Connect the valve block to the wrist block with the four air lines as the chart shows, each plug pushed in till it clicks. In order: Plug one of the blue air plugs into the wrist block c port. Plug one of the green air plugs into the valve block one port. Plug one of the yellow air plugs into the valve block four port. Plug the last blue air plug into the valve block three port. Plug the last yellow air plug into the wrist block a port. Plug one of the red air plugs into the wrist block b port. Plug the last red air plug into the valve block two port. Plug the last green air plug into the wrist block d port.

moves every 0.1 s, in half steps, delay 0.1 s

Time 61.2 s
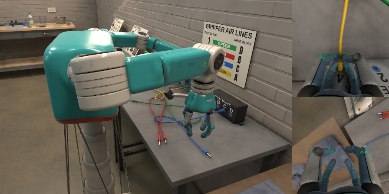C526 R535590383499600500581501558036t500475624i525500623m500525623r475500623e479534338 L561641582507600503409506540010t500509621i508500619m500486622r486500622e488569595

Li469500471
Lm500539465
Li469500472r539500465
Lt500476481i470500472m500538466r538500466
L485496493t500484488i478500483m500530478r530500477
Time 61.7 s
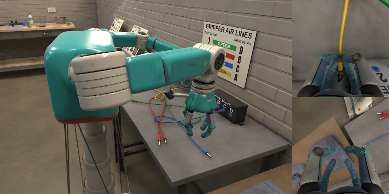C526 R536590383499600500581501558036t500475624i525500623m500525623r475500623e479534338 L561641582508600503409506540010t500509621i508500619m500486622r486500623e488568596

L482496494t500501498i498500498m500509494r509500494
L481496492t500514502i514500503m500492500r492500500
L481494492t500516502i517500504m500490500r490500500
L478486493t500516503i519500504m500489501r490500500
L482474494t500506501i510500502m500493501
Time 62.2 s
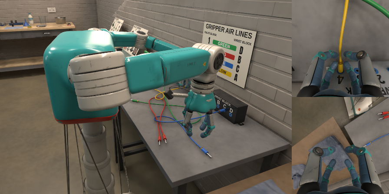C526 R535590382499600500582501558036t500475624i525500623m500525623r475500623e478534338 L558640581507600503409505541031t500523623i520500622m500479622r478500623e487568597

L484456485500504500500t500500501i503500500m500498500r498500500
L483434467500510500500t500498500i499500500e494458511
L479408433499524502500m500501500
L478390402499538502500
L485392389500546503500i499500500
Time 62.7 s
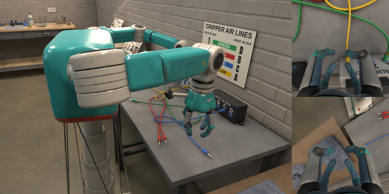C526 R535590383499600500581501558036t500475624i525500623m500525623r475500623e479533338 L553623570507600501415505552037t500525623i525500623m500475623r475500623e484559601

L494402387500550503500
L498424385499550504500e545464446
L498446382499552504500
L498470382500550503500
L497488384500548503500
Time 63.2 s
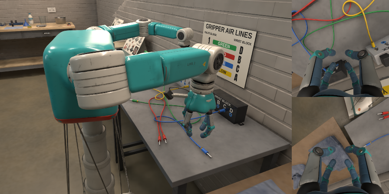C526 R535590383499600500581501558036t500475624i525500623m500525623r475500623e479533338 L551603538504600499449503586037t500525623i525500623m500475623r475500623e494549589

L497496396499544502500
L497500412500538500500
L497500435500528500500
L496496456500520500500e513494467
L498494476500512500500
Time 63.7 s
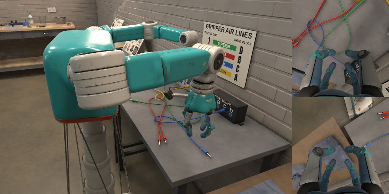C526 R535590382499600500582501558036t500475624i525500623m500525623r475500623e479533338 L550603514502600498481502598037t500525623i525500623m500475623r475500623e503550572

L499496489
L497496498
hold
hold
hold
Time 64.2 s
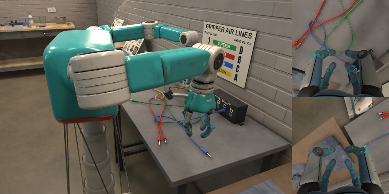C526 R535590383499600500581501558036t500475624i525500623m500525623r475500623e479533338 L550603512502600498485502599037t500525623i525500623m500475623r475500623e503549570

B500500497
B499500488
B499500473
R494496498 L495496496 B499499459
L498496496500502500500 B498498449
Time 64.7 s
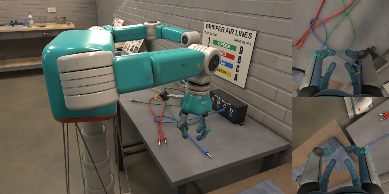C526 R530590378499600500584501554036t500475624i525500623m500525623r475500623e473533337 L551603507502600498490502599037t500525623i525500623m500475623r475500623e506549568

R498498499 L501498498 B497497440
L501498498 B497495432
R497496498 B497493427
L498496499 B497491426
B497489425
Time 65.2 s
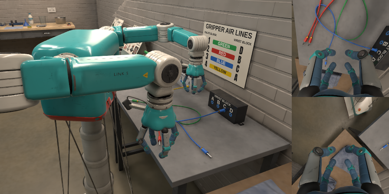C526 R503590360499600500594501533036t500475624i525500623m500525623r475500623e440533333 L553603480501600498514502599037t500525623i525500623m500475623r475500623e523549551

B498486427
B500484432
L500498498 B501482441
B501480455
B500479470
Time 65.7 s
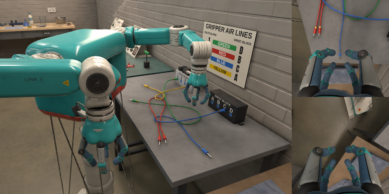C526 R472590349499600500600501509036t500475624i525500623m500525623r475500623e403533338 L550603452501600497537502593037t500525623i525500623m500475623r475500623e538549527

R502496502 L500496504 B501477482
L498496504
hold
R502496500
R500496502
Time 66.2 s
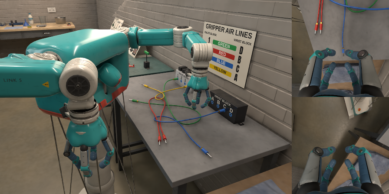C526 R467590347499600500600501504036t500475624i525500623m500525623r475500623e394533341 L550603447501600497542502591037t500525623i525500623m500475623r475500623e542549521

hold
hold
hold
hold
hold
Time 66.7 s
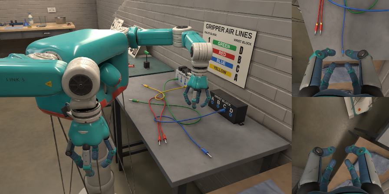C526 R467590347499600500600501505036t500475624i525500623m500525623r475500623e396533340 L550603448501600497541502591037t500525623i525500623m500475623r475500623e542549522

hold
L503498490500498500500 B500500500
L512502477
L522522462500496500500
L530548455500492498500
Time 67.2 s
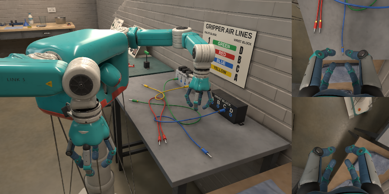C526 R467590347499600500600501505036t500475624i525500623m500525623r475500623e396533340 L552606443500600497539502592037t500525623i525500623m500475623r475500623e540551516

L529576450498492498500
L528590452498494498500
L524584462498494498500
L516568473
L509542485500498500500
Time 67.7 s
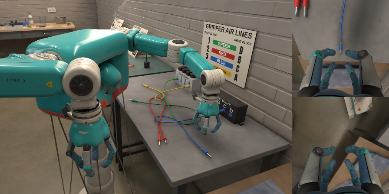C526 R467590347499600500600501505036t500475624i525500623m500525623r475500623e396533340 L559626432501600497534502594037t500525623i525500623m500475623r475500623e534562503

L503518492500498500500
L500502496
L498498500
hold
hold
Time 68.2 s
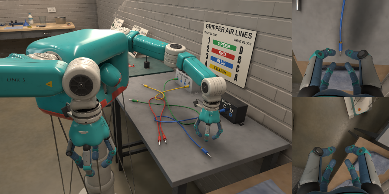C526 R467590347499600500600501505036t500475624i525500623m500525623r475500623e396533340 L560630431501600497533502594037t500525623i525500623m500475623r475500623e531566498

L498504504
L495516510
L493532515500502500500
L492546517e507520517
L493554515e501524510
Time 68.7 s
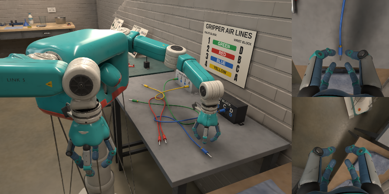C526 R467590347499600500600501505036t500475624i525500623m500525623r475500623e396533340 L559636433501600497534502594037t500525623i525500623m500475623r475500623e532568500

L495556510
L496546504
L496532504
L498516502
L500504502
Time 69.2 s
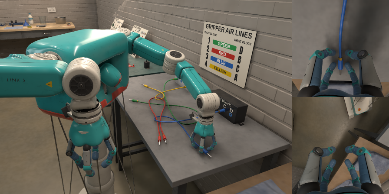C526 R467590347499600500600501505036t500475624i525500623m500525623r475500623e396533340 L558649435501600497534502594036t500525623i525500623m500475623r475500623e530575501

L500500500
R500498500
hold
hold
Lt500496500i496500500m500504500r503500500
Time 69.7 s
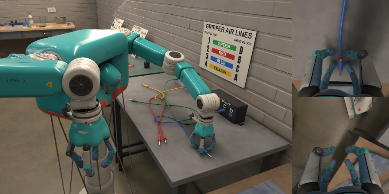C526 R467590347499600500600501505036t500475624i525500623m500525623r475500623e396533340 L558649435501600497534502594036t500525623i525500623m500475623r475500623e530576500

Lt500488500i488500500m500511500r511500500
Lm500512500
Li490500500m500511500r511500500
Lt500495500i495500500m500501500r499500500
Lt500494497i492500496m500511495r510500495
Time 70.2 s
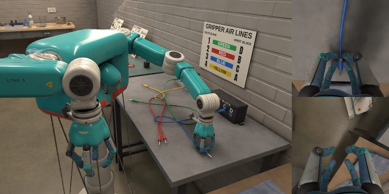C526 R467590347499600500600501505036t500475624i525500623m500525623r475500623e396533340 L558649435501600497534502594017t500514623i513500623m500484624r483500624e530576500

Lt500482489i476500484m500528483r527500483
Lt500474481i466500471m500538469r538500471
Li468500473m500537471
Lt500477483r536500473
Li470500474m500535472r535500473
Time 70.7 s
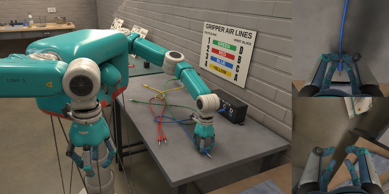C526 R467590347499600500600501505036t500475624i525500623m500525623r475500623e396533340 L558649435501600497534503594010t500510622i509500621m500486623r485500622e530576500

Lt500478484i470500475
hold
Lr535500474
Lm500535473
L498492502
L498484504
L500462504t500480486i473500478m500532476r532500477
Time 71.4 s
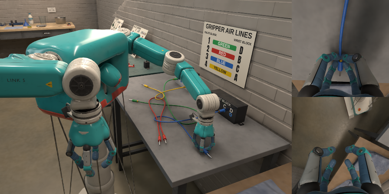C526 R467590347499600500600501505036t500475624i525500623m500525623r475500623e396533340 L558649435501600497534502594010t500510621i509500621m500486623r484500623e530576501

L498442504t500485491i479500485m500526483r526500484
L495426512500496500500
L494418526500492500500
L489414551500486500500e538444572
L481416575498480500500t500483490i477500484m500528482r528500483e540442594
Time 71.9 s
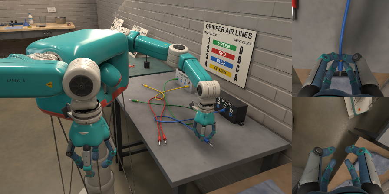C526 R467590347499600500600501505036t500475624i525500623m500525623r475500623e396533340 L558634438502600497531502595011t500510622i509500621m500486623r484500623e536567508

L475422600500472500500e536446614
Re500506500 L469428618500466500500t500482488i475500481m500530479r530500480
L466448629500462500500t500480486i473500479m500532476r532500477
L468462634498458500500
L465484639500458502500t500481487m500532477r532500478
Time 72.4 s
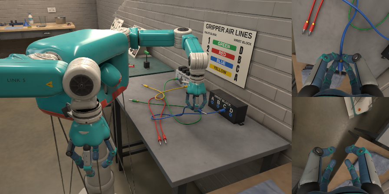C526 R468590347499600500600501505036t500475624i525500623m500525623r475500623e396533340 L552615466504600496504504600011t500510622i509500621m500486623r484500623e544552539

L467490640500458500500i474500480m500531477r531500478
L467496640500458500500
L469498642500458500500t500484489i477500483m500528481r528500482
L467498640500458500500t500486491i480500486m500525484r525500485
L467500640500458500500t500487492i482500488m500523486r523500486
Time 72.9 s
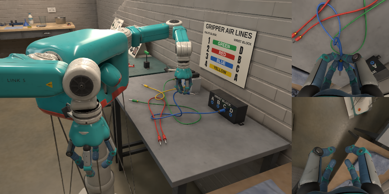C526 R467590347499600500600501505036t500475624i525500623m500525623r475500623e396533340 L544613504506600497464505593010t500510622i509500622m500486623r484500623e535548577

L467506640500460500500
L467514640500460498500i481500487m500524485r524500486
L467528640502458498500
L467542638502458500500
L470550634500460500500
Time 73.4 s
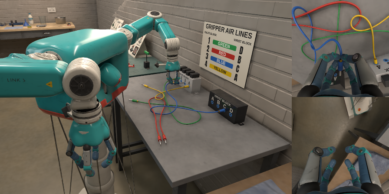C526 R467590347499600500600501505036t500475624i525500623m500525623r475500623e396533340 L536617543509600500431506572010t500510622i510500622m500486623r484500623e506539606

L478554629500462498500
L493556620502466498500
L510556607502472498500
L528552587500480498500
L538546568500486500500t500485491i478500485m500526483r526500484
